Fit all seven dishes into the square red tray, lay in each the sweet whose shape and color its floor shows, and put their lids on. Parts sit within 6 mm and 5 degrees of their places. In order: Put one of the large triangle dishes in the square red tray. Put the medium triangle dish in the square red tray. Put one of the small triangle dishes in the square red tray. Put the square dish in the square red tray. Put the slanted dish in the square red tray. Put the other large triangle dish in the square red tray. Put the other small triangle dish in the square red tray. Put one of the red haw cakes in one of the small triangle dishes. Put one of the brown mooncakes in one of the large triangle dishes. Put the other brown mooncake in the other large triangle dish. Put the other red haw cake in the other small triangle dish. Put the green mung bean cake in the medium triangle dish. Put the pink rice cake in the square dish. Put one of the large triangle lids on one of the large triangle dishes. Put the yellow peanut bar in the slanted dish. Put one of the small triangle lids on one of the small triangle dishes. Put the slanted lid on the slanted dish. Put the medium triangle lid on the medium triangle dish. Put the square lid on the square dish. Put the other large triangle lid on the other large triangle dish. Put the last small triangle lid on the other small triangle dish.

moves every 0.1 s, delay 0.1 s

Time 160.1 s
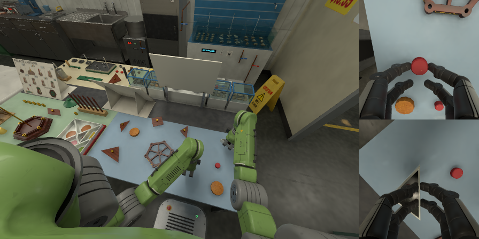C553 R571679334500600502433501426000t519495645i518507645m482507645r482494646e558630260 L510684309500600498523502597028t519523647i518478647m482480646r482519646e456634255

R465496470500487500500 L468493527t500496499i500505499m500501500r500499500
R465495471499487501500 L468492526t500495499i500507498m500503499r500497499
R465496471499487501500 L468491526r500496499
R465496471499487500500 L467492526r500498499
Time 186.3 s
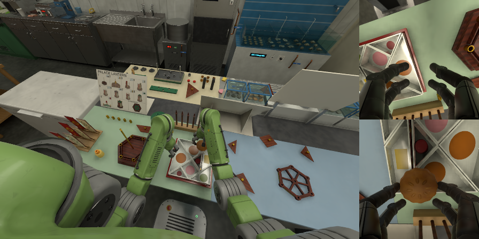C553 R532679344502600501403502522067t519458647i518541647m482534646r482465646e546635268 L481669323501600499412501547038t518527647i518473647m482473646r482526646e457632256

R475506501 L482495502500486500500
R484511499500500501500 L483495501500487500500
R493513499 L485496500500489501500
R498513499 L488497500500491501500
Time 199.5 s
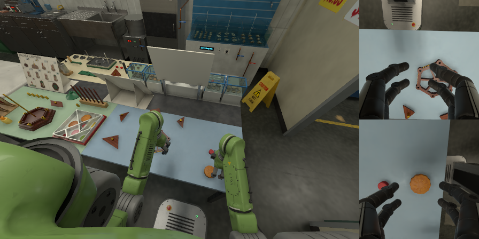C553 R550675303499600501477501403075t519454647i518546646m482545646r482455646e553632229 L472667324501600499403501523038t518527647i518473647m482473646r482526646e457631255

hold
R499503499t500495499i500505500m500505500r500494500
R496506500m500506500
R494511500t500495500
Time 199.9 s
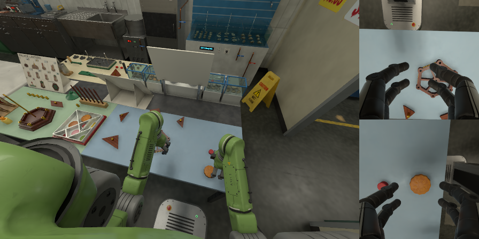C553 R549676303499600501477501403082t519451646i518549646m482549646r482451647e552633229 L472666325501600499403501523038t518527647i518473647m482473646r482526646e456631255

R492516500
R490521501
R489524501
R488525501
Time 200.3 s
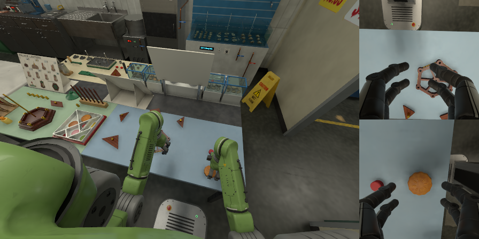C553 R545685303499600501477501403086t519448647i518551646m482551646r482449646e553636229 L472666324501600499403501523038t518527647i518473647m482473646r482526646e457631255

R488524501
R490521500
R494518500
R497515499
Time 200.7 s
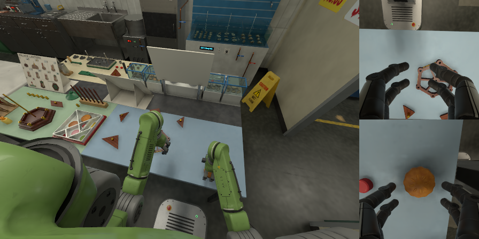C553 R541694304499600501477501403086t519448647i518551646m482551646r482449646e553639230 L472666324501600499403501523038t518527647i518473647m482473646r482526646e457631255

R499512499
R500508499
R501505499
R501503499
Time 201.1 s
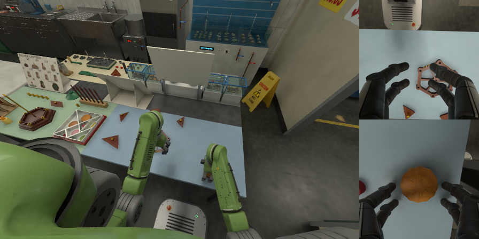C553 R541698304499600501477501403086t519448647i518551646m482551646r482449646e553640229 L472666324501600499403501523038t518527647i518473647m482473646r482526646e456631255

R500501499
hold
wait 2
R498499499
R497499500
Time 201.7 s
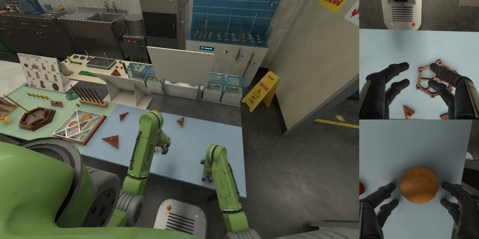C553 R541699304499600501477501403086t519448647i518551646m482551646r482449646e553640229 L472666324501600499403501523038t518527647i518473647m482473646r482526646e456631255

hold
hold
R500500499
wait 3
Rt500507500i500494500m500494500r500505500
hold
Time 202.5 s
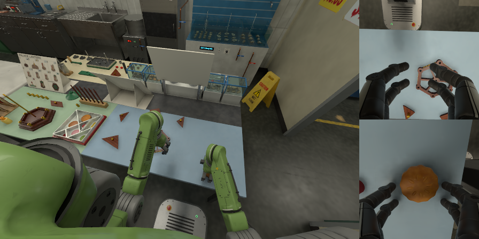C553 R540699304499600501477501403086t519448647i518551646m482551646r482449646e553640229 L472666324501600499403501523038t518527647i518473647m482473646r482526646e456631255

Ri500494500m500494500r500505500
Ri500494500m500494500r500505500
Rm500495500r500505500
Rr500505500
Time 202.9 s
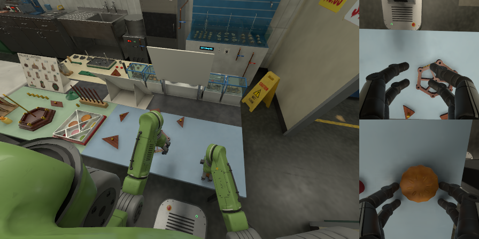C553 R540699304499600501477501403072t519455647i518543646m482544646r482455646e553640229 L472666324501600499403501523038t518527647i518473647m482473646r482526646e457631255

Rt500503500
Rt500502500i500496500m500496500r500504500
Rt500511499i500483498m500483498r500516498
Rt500518497i500473495m500474495r500525495
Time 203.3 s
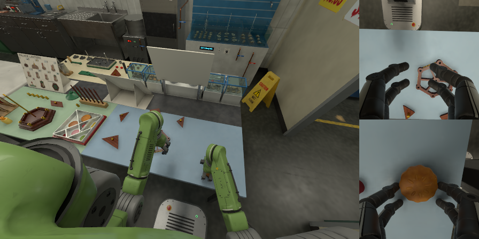C553 R540699304499600501477501403068t519457647i518541646m482540646r482460646e553640229 L472666324501600499403501523038t518527647i518473647m482473646r482526646e457631255

Rt500515498i500478497m500481497r500519497
Ri500481497m500492499r500508499
Rt500511499i500486498m500504502r500496502
Rt500508499i500489499m500509502r500491502
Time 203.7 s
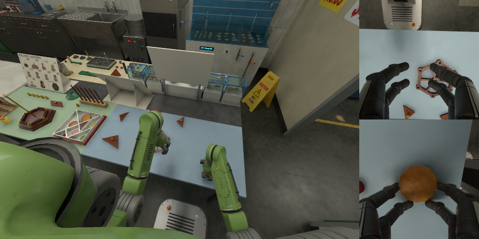C553 R540699304499600501477501403064t519458646i518539646m482519643r482480643e553640229 L472666324501600499403501523038t518527647i518473647m482473646r482526646e457631255

Rt500507499i500491499m500510502r500490502
R500499499t500505500i500493500m500509502r500491502 L501500499t500504500i500496500m500496500r500505500
R499497499i500494500m500507501r500493501 L503500499
R500493499t500504500i500495500m500505501 L506501500r500504500
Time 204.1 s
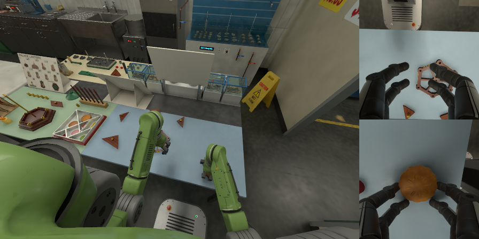C553 R540698304499600501477501403065t519458646i518540647m482530646r482470646e553640229 L472667324501600499403501523041t518529647i518472647m482472646r482528646e457631255

R500490500r500497500 L509502501
R500487500t500503500m500502500r500498500e500500501 L513503502e501499504
R500485499m500502500r500498500e500496501 L515504502e502498504
R500483499e500497500 L516505502e502498504
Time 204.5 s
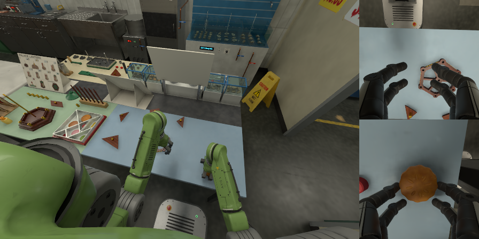C553 R540694304499600502477501403066t519458647i518540647m482534646r482466646e553640229 L477668325501600499403501523046t518531647i518469647m482470646r482531646e457631257

R500483500i500495499e500500502 L516504502e502498505
R501484499r500499500e500503503 L516504502e503499505
R503484500e500502502 L516503502e503498505
R507485500 L517503501e503499506
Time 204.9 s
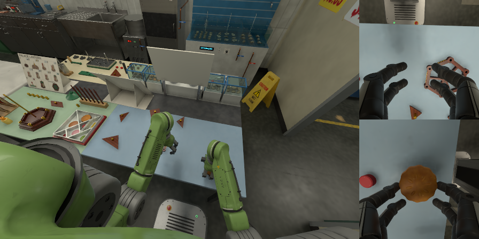C553 R540688304499600502477502403066t519458647i518540647m482535646r482465646e552640230 L484670327501600499403501523046t518531647i518469647m482470646r482531646e458630260

R511487500e500497502 L518503502e504501507
R516489500 L521504504
R522492500i500496500 L528505504
R526493501 L536505506
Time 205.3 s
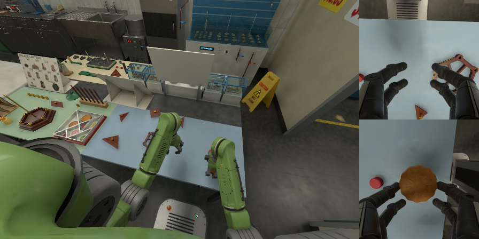C553 R546683305499600502477501403066t519458647i518540646m482535646r482465646e552639231 L492672328501600499403501523046t518531647i518469647m482470646r482531646e461631264

R527493501 L542507506
R527493501i500495500 L545507507
R527494500 L545507507
R527494501 L545506507
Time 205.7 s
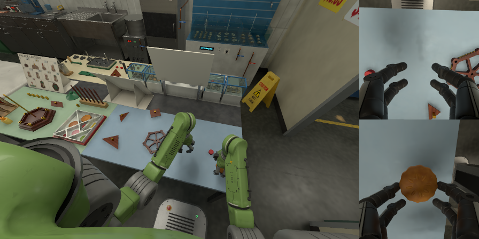C553 R556680305499600501477501403066t519458647i518540647m482535646r482465646e552638232 L507675331500600499403500523046t518531647i518469647m482470646r482531646e467633270

R527493501 L545507506
R527493501 L545507507
R526493501 L545507507
R526493502 L545507507
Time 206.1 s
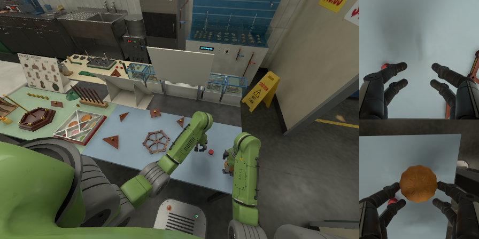C553 R569678306498600501477501403066t519458647i518540647m482535646r482465646e553636235 L529679335500600499403500523046t518531647i518469647m482470646r482531646e481632281

R526493502 L544507507
R527493501 L541508506
R526493501e505483508 L536510505e514496507
R524494501 L527513504e518495509
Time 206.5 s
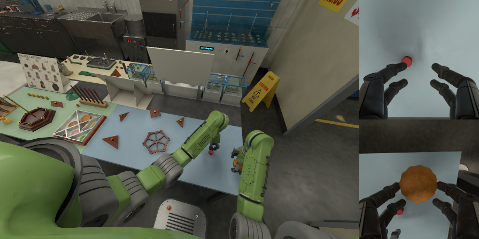C553 R580675307499600501477501403066t519458647i518540647m482535646r482465646e555632239 L547683337500600499403500523046t518531647i518469647m482470646r482531646e493628287

R521494501 L514516503
R517494501 L504517501
R512495500 L499513500
R506497500 L499507500
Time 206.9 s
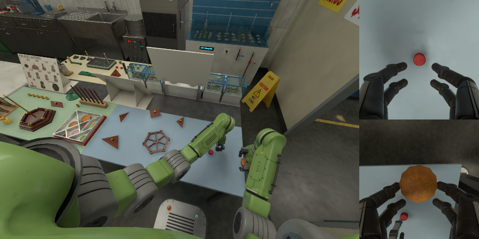C553 R589674308499600501477501403066t519458647i518540647m482535646r482465646e557629242 L553690338500600499403501523046t518531647i518469647m482470646r482531646e496628289

hold
R499499499
hold
hold
hold
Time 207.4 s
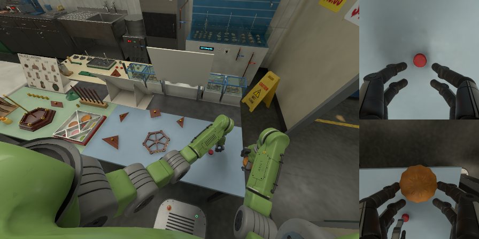C553 R590673308499600501477501403066t519458647i518540647m482535646r482465646e557629242 L553691339501600499403501523046t518531647i518469647m482470646r482531646e496628289

L498499499
R498499500 L497499500
R497499499 L497499500
hold
hold
